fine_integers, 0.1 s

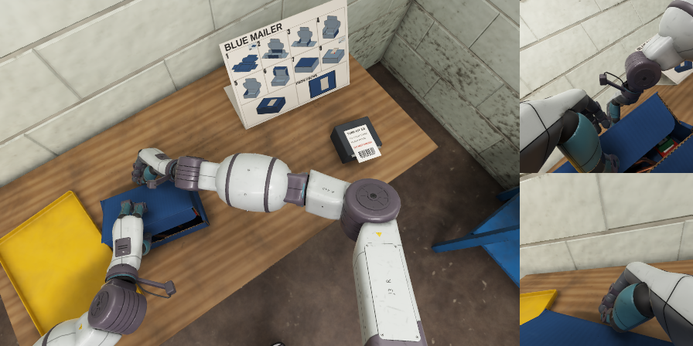R 839 55 58, -1 67 -75, 100 2 0, 0, tips 21 55 152, 30 66 155, 6 62 153. L 671 61 150, 43 -7 -90, -88 18 -43, 52, tips 21 -22 153, 30 -94 154, 5 -94 154. Base. Camera 406 -161 978, 30 -13 -94, -41 -91 0
83899,5543,5783,-17780,-18138,-6810,0,2057,5511,15183,2990,6591,15537,624,6205,15347,67095,6098,15024,-17798,21734,-4803,5197,2140,-2164,15292,3025,-9411,15433,532,-9392,15447,0,0,0

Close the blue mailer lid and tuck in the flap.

83829,5583,5513,-17789,-18142,-6870,0,2270,6744,14681,2915,5203,14998,601,5875,15124,67188,6099,14710,-17709,21634,-4942,4978,2144,-2462,15262,3021,-9375,15430,536,-9397,15443,3,2,-1
